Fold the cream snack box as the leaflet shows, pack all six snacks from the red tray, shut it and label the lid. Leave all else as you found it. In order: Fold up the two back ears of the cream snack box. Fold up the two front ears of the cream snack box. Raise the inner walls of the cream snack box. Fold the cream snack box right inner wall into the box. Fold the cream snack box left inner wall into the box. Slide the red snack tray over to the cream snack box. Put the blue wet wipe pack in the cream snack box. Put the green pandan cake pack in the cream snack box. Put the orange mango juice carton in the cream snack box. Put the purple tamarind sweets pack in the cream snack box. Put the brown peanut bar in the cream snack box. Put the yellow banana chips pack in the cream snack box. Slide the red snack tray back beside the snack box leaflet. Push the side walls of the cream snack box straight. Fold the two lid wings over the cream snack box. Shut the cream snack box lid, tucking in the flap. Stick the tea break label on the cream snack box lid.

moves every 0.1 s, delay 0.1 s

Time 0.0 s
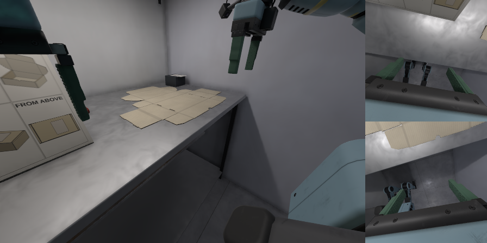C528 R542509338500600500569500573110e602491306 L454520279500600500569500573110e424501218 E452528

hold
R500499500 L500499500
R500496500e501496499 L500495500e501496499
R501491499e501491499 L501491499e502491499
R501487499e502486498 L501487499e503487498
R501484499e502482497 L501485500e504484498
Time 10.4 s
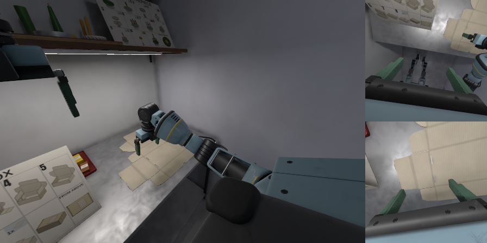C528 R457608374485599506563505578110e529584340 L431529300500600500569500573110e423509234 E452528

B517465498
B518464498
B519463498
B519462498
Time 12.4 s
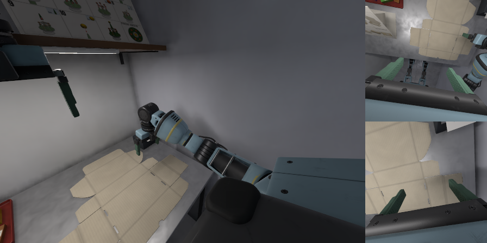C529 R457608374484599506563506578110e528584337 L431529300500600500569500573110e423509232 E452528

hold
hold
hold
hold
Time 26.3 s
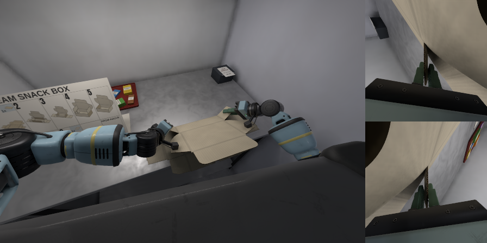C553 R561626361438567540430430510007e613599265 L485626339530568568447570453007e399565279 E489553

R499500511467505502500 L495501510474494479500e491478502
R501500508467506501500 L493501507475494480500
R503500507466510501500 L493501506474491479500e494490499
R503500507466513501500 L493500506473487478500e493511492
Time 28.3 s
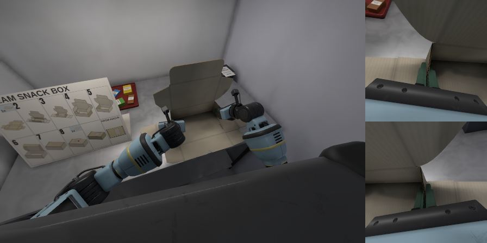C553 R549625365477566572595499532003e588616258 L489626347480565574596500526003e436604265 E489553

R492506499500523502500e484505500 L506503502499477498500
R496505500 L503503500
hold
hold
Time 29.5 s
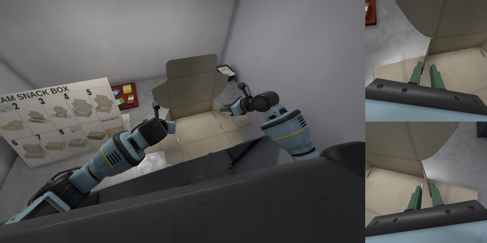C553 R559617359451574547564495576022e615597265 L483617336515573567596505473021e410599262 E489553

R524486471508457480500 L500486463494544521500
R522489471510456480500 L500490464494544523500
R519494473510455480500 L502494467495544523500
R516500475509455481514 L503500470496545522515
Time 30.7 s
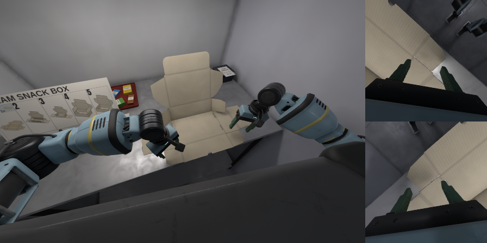C553 R572627330488599497401488497075e626580271 L489627304512599505416513448075e408572281 E489553

R500513492504471492500 L504513493499529509500
hold
R500500500 L500500500500501501500
R500500500500500500500 L500500501500500500500
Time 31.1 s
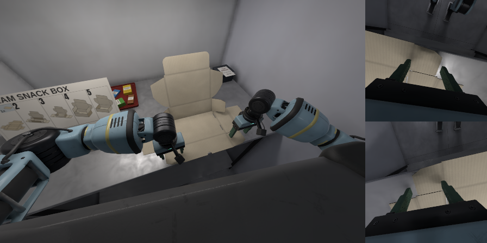C553 R572631328496600498404495471075e626580271 L490631303505600502404505471075e413571283 E489553

hold
L500500500
R499500498 L500500499
R500500492501502500500 L500501495500501500500
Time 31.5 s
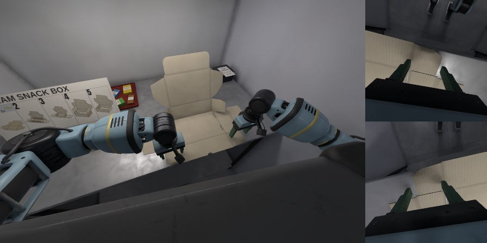C553 R572631327496600498404496471075e626580271 L490631303505600502404505471075e413571283 E489553

R501501486 L500502491500502500500
R501508488500502501500 L500508494
R499513495 L501514498
R497511499 L502511501
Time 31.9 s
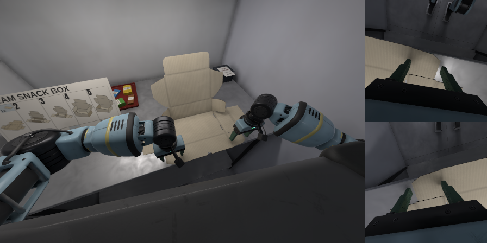C553 R572634323495600499404495473075e628580268 L490634300505600502404505473075e413573282 E489553

R496504499 L503504502
R493502498 L506502503
R491502498 L509502504
R493500499 L508500503e505497503
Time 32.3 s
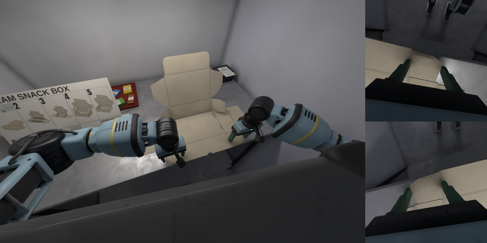C553 R570634323497600499404497474077e627581269 L492634301503600501404503473077e415573283 E489553

R494498499 L506498503
R494494498 L506494502
R494489497499499503500 L506489501501500497500
R492482497498499508507 L508481501503500492507
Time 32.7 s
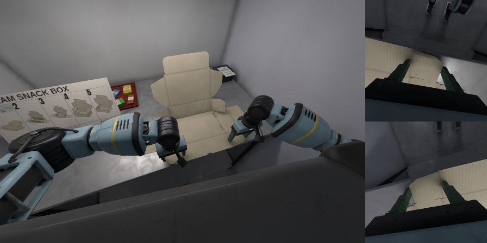C553 R570632323497600499404497473078e627580269 L492632301503600501404503473078e415571283 E489553

R489476497496499513500 L509474503504500487500
R485472496495500515500 L514470504505500484500
R484475495496500514500 L516474505504500486500
R496499499498499506500 L504497501502501494500
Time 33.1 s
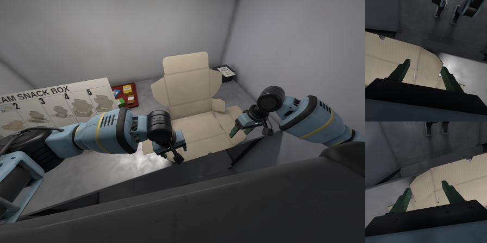C553 R567621322481598495405480474077e630576269 L495621302520598506406520473077e409569282 E489553

R511524503501499497500 L490522496499500503500
R513534504502500493500 L487533495497500507500
R508529502502500493500 L492528497497500507500
R501515499501500497500 L500515499499500503500
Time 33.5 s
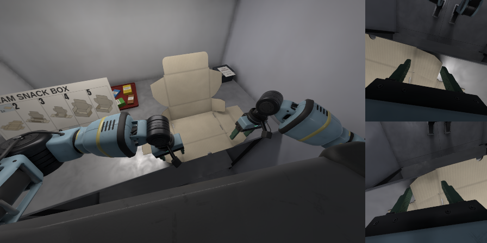C553 R571631323488599497404488473075e629578267 L491632300512599503405512473075e410573281 E489553

R494502496500500502500 L507500500502500498500
R491487496500500509500 L510486502505500492500
R490477496500500515500 L511476502509500487500
R486473495499499521500e512490487 L513472503511501483500
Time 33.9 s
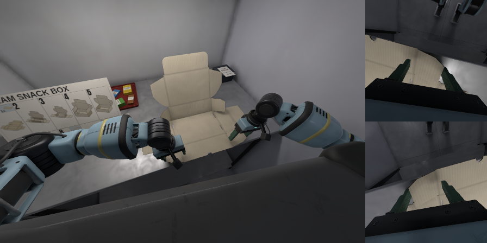C553 R568627322477597498406478473076e632576265 L494627301521597510406523474076e407573280 E489553

R485473494498498524500e512492485 L514473503511502480500
R487476495497498524500 L513476504511502479500
R488481495497498522500 L513481503511502480500
R487491495500499515500 L514491503508501487500
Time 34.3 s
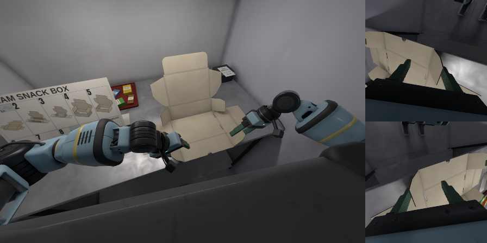C553 R563617320446584494420447472075e636573259 L500617302549584523417553483075e398576273 E489553

R486502495502499505500 L515502504504500496500
R486511496503500495500 L515511505500499506500
R489516498505502489463 L511516504497498512462
R500515501505503487500 L500515501496497513500
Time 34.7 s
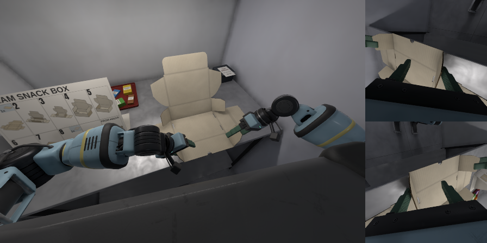C553 R557620318449586498418451470070e634576259 L506620304544586525415549482070e405577277 E489553

R511513505503504488460 L488513497496496512460
R516511507502505489460 L482511497497496511460
R515510506503504490460 L483511497497496510460
R509507504502502494500 L489507498497497506473
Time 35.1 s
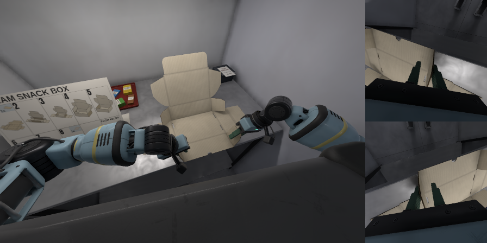C553 R563625320465593505409467474012e634575261 L499626303528593523409533475013e408576279 E489553

R503503501
L500500500500500500500
hold
hold
R502498505484503506500 L497498503491498486500
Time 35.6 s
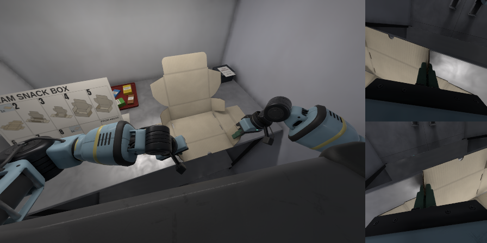C553 R564626321467594506409469474002e634575261 L498626302526594522409531474002e408576279 E489553

R503495510469506513500 L493494506482494472500
R502495514464510515500 L490493510479489467500
R501495515467514513500 L490494511480485469500
R502496516471521510500 L490495512482478475500
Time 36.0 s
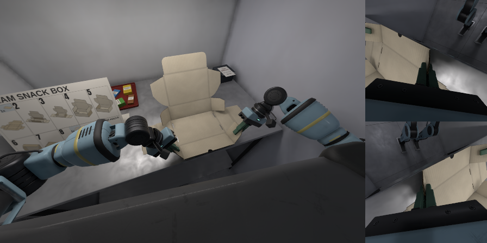C553 R565623325445578470417444505003e625582271 L495623305562578503432556452003e394582266 E489553

R502498517474526505500 L490497512482472481500e484512474
R502501516477530499500 L490500511481469487500e488508480
R503503515478533494500 L490502510479467492500
R505504513478535488500 L491504508476465496500
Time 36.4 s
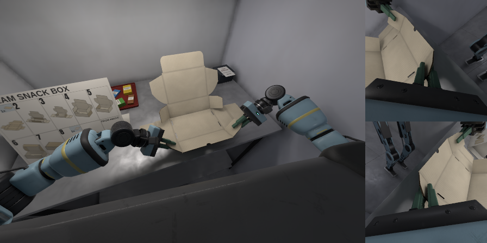C553 R565623332429564470433451555012e621584273 L492623310576564513473549417011e388587257 E489553

R506505512477535484500 L490504507473464499500
R506505510477534481500 L491505505470465501500
R504505507477533481500 L494505504470467502500
R499503505476531483500 L499503503470469500500
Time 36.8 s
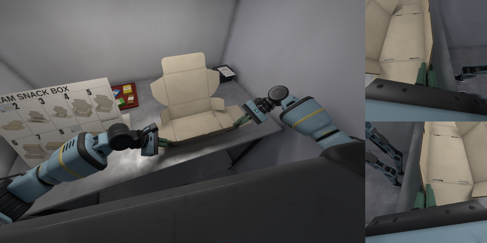C553 R567624336432571480462489592002e624582272 L488624313568571521519511402003e389589256 E489553

R498502504474529484500 L501502503469471498500
R497501503472528484500 L503501503468472496500
R495500502471527485500 L503501504467473495500
R494500503470525485500 L503500506467475495500
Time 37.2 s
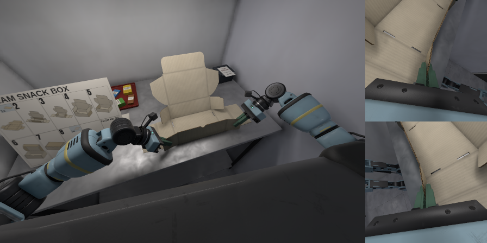C553 R567625337439576477505533594002e622581276 L488625314563576514556467424002e394591258 E489553

R493500505470523485500e481496524 L503500508467477494500
R493500508469521484500e475495529 L502501510466479495500
R492502509469519482500 L502503512464481496500
R492504510470517482500 L501505513465483497500
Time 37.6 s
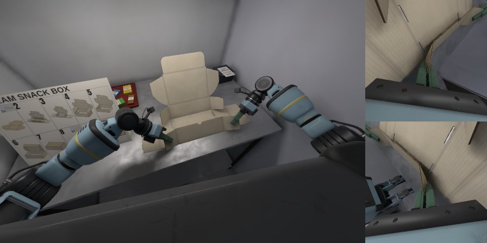C553 R564624340449575459542564565003e611579289 L489624318565575494570436469003e402591265 E489553

R492505510471515482500e459490533 L501505513466485498500
R494504507480511487500e470489524 L501504509476489499500
L502503504
R500503496505497504500 L503503497507503500500
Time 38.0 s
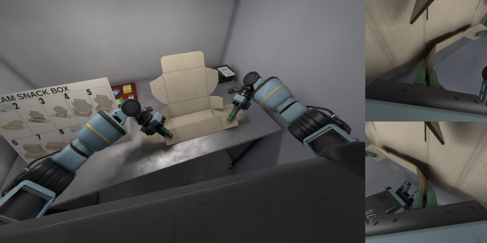C553 R563624344455571446561569539006e600575298 L489625322568571480572431502006e408590270 E489553

R503503491518489513500 L503503491523510501500e484502488
R505502488526484517500 L502502486532516502500
R508502488530481518500 L501502485534520504500
R510502490530477515500 L499503486533524506500
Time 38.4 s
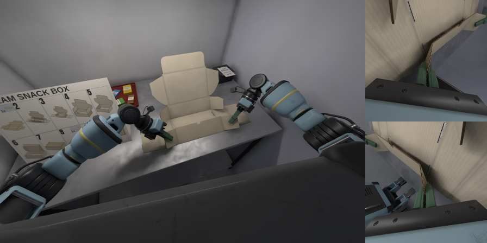C553 R564624340448577462535559572003e615577287 L489624317564577497569441459003e400591264 E489553

R509504493529472509500 L497504489529529510500
R508504497528466504500 L496505493524533514500
R507505501527462498500 L495505497520537518500
R504504503522467495500 L495505499514533517500
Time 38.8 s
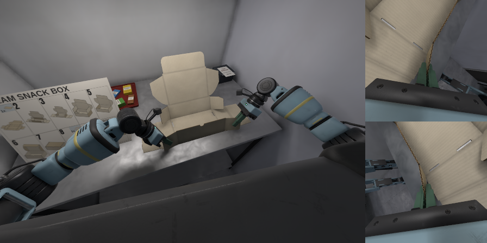C553 R568626338456586473491525596003e620577281 L488626314551586502545475414003e399587266 E489553

R502502502511482495500 L497503500506518510500
L499501500501505504500
R500500500501499499500
hold
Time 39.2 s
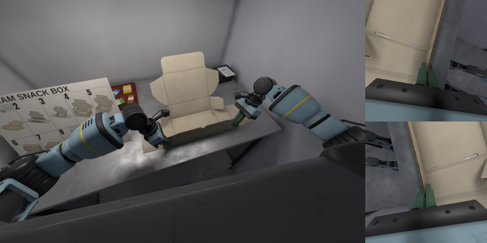C553 R568626338463590475476516596002e620576282 L487626314545589500533484407002e400584269 E489553

hold
hold
R500502504509484494500e498494506 L498502504504517511500
R499503508518467489500 L496503508508534520500
R495502511520458487500 L497503512509542522500
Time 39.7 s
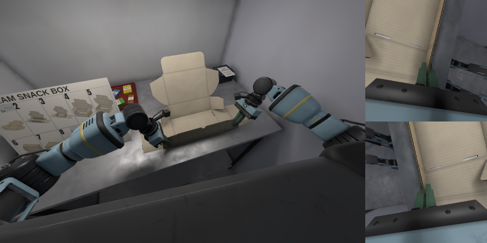C553 R568627340471593478462509592003e619574284 L486627315536593498518491402002e405580275 E489553

R491502512518456488500 L499502514507543521500e533472530
R486502510514453491500 L505502515506546516500e534475526
R481502507509450495500 L511502516505550510500
R478501504505449498500 L516501516503551505500
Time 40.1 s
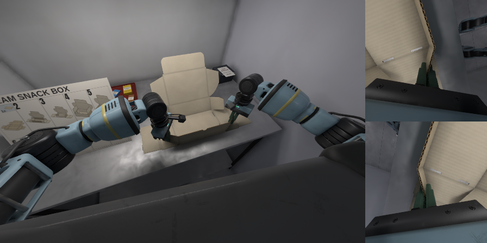C553 R564627345495599491413500549003e614573290 L487627322510599495454500411002e417570285 E489553

R476501502503449499500 L518501515502551502500
R475501502502449500500 L519502515501551501500
R476501502501452500500 L518502514501548501500
R484501502501470500500 L511502510502530501500
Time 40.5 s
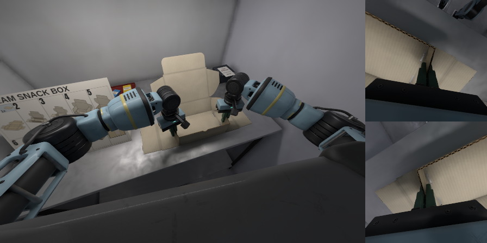C553 R555627346502600493403500475002e606573296 L494627328503600492405500467002e431566289 E489553

R495501501501493501500 L503501504502508500500
R507500501503518502500 L493501497505482500500e485500498
R516500500505536504500 L486499492507463500500
R520499500506543505500 L484499488508457500500
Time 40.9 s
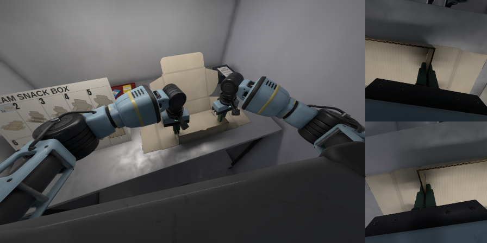C553 R555626347501600497403500476002e610573293 L493626328502600496406501466002e426566288 E489553

R520500499506542505522 L485499487508458499522
R517499497507535506500 L488499487509465499500
R514499496508526506500e525496480 L492499489509474500500
R508498497505514504500 L497498493506486500500
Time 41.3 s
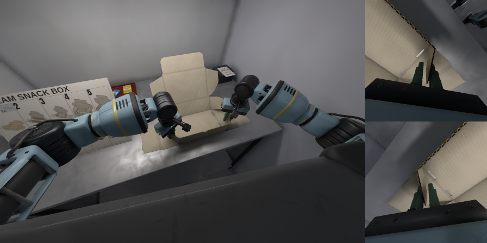C553 R562625346493599508405491531024e620573284 L488626323502599511439510422024e416569285 E489553

R503498499502505502500 L498498498503495500500
R505491507502502501500 L491491503502498501500
R511484513502504501500 L483484504502497501500
R515479516501507502500 L479480503502493499500
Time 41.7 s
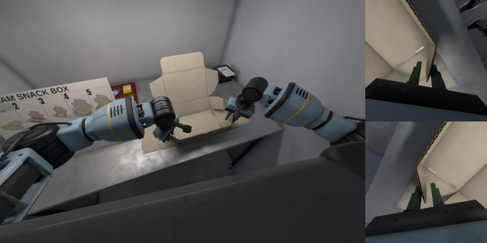C553 R565622347491599514409486540024e623570282 L485622323500599516446514417024e412568284 E489553

R516482515498511503523 L478481503500488496523e479491494
R514490514490522505500 L480490504494478490500e480499491
R510499513482532507540 L484498505489468484540e482509487
R505505513477537509530 L488506506487464480527
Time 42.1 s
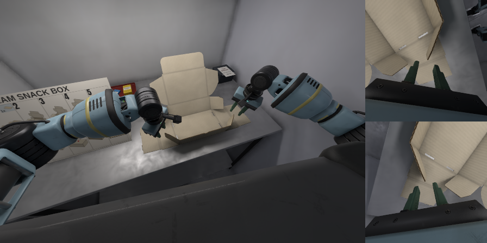C553 R571616353488599507423486563048e620569286 L476616324506599513471514405051e404568281 E489553

R502506512478537510540 L490507508489464478540
R500509508483531512540 L494510507493469480539
R499510505489523513500 L497510505499476483500
R500507502495513508500 L500507502501487490500
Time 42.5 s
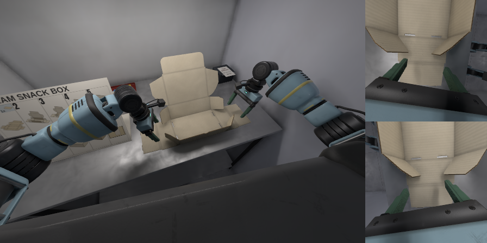C553 R572620357469595489465499593106e614572290 L473620327531595508522501402106e397576272 E489553

R500503501 L500503501
hold
hold
R500500500
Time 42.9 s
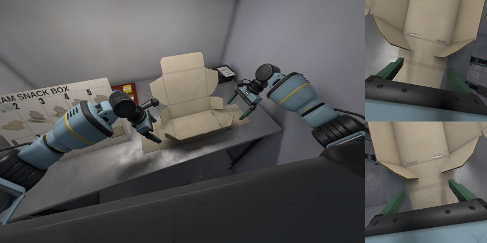C553 R572621358464593489472500596110e614573290 L473621328536593511529500404110e396578271 E489553

hold
R499500500 L500501500
R496503500 L502511501
R493506500 L503521502
R492508500 L503526503
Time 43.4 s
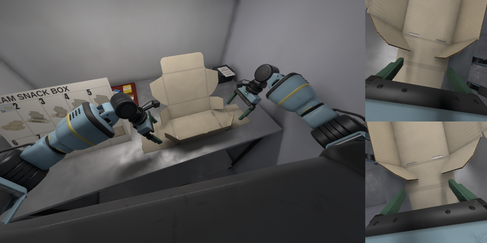C553 R571622358464593490471500596110e613574290 L473626328536593511529500404110e397579270 E489553

R491508501502500501500 L502525503
R486507499510500504500 L501519501
R481505497518500506483 L500511500
R479502495518500506500 L500504500
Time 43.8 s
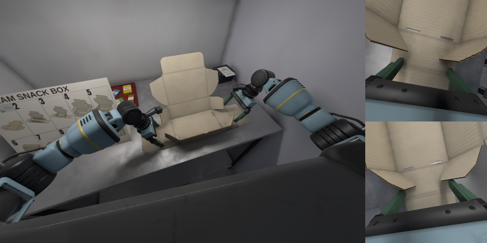C553 R565625358460592502472485595102e616577285 L474633329536593511528500404110e399583269 E489553

R478501495514500505476
R476501496
R475503495502500501500
R474504493499500500500
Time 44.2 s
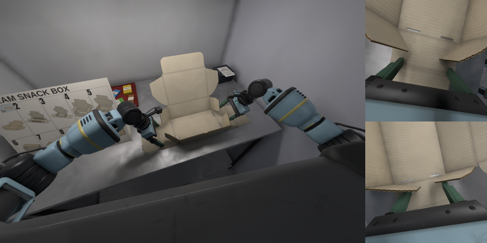C553 R555626356457589514472472592078e618580282 L474633329536593511529500404110e399583270 E489553

R474505492497500499500e490503508 L500504500
R475504493496500499500
R477504494495500499515
R482505494493500498500
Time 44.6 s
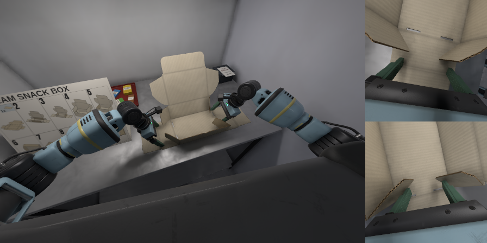C553 R544627353458590509472478593086e613581285 L474633329536593511529500404110e399583270 E489553

R487505496491500497520
R490505497490500497500
R492504498491500498483
R499505498
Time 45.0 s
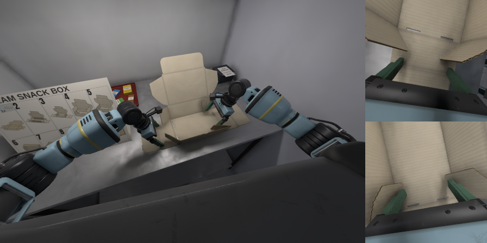C553 R540629351462592497472491595105e606582290 L474633329536593511529500404110e399583270 E489553

R506505500498500499490 L501502500
R510507502498500499490 L501496501
R510508503497500499490 L501490501
R511508504496500499474 L501483502e497490505
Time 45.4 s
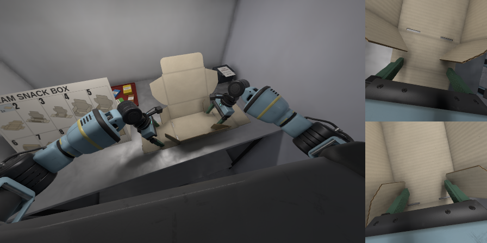C553 R543632351463593493472495596081e606582290 L474631329536593511529500404110e399582270 E489553

R510507503496500498500 L502482503502500500500
R507505502497500499500 L511487506510500503500
L521493510518500506483
R502504501 L525497511518500506500
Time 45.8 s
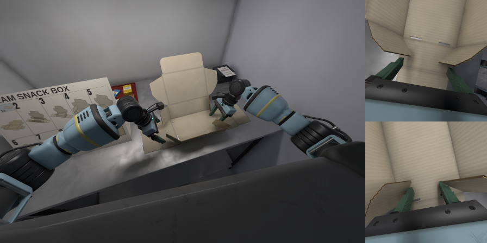C553 R546633352463592489471500596064e605582292 L479626332532592524528515405100e400580272 E489553

L524498511514500504478
L523500510508500502500
L523502510
L525504510499500500500
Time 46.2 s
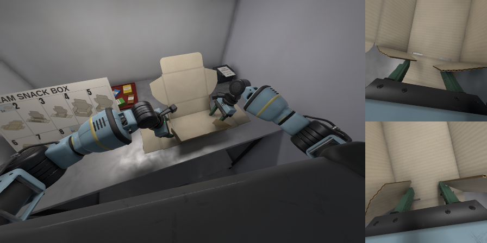C553 R546633352463592489471500596064e605582292 L489625336529589536528528408078e408581276 E489553

L526505509497500499500
L525505508496500499500
L522505508495500498514
L518504506493500497500
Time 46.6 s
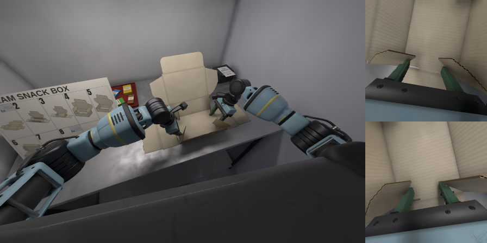C553 R546633352463592489471500596064e605582292 L499627339530590531528522407088e418581280 E489553

L514504505491500497518
L511504504491500497500
L508504503492500497481
L500505499495500498500
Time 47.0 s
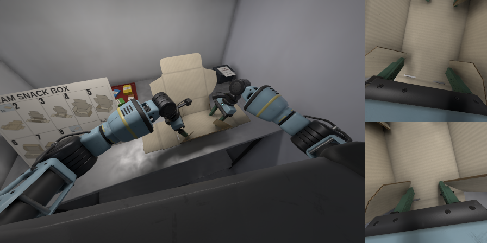C553 R546633352463592489471500596064e605582292 L504629340533592519528509405102e425581282 E489553

R503503501 L491506496497500499460
R506499502 L481506493496500499500
R512496503500500499494 L475505491494500498490e478501493
R521495507 L469503489496500498496e471500490
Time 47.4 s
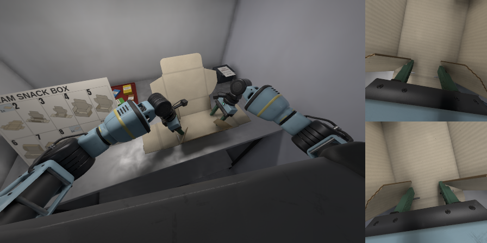C553 R548632353464593489472500596062e606581291 L497631338535593513529502404063e419582280 E489553

R531496510 L464501487498500500500
R538493512501500498500 L461496487498500502500
R539490512502500496500 L461490488498499504500
R535486512502503494500 L465485490497497505500
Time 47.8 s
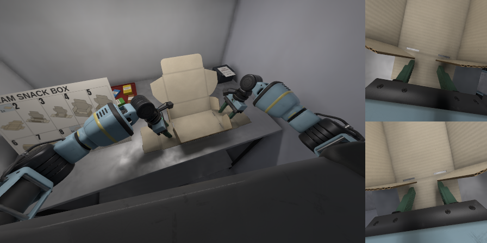C553 R563629357467594490471500596058e610577291 L481629333533594510529500404058e406581275 E489553

R529486510500509492507 L471486491496492506506
R524491509498523491500 L476492493493478506500
R521500508496537491500 L478499494491463505500
R519505507494548491500 L481505495490452504500
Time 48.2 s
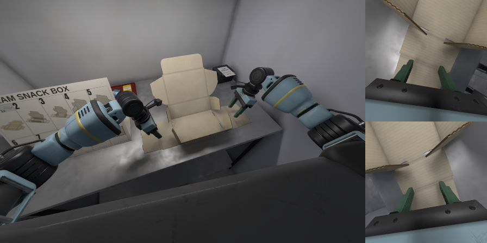C553 R574626361476597496504505600065e613574290 L469626330522597510558495418064e400579273 E489553

R517507506493553491507e502500498 L483508495489446504507e502506497
R515508505493553491500 L485509495489446503500
R515508505494551491500 L486508495490449503500
R514509504494550492500 L486509494490450503500
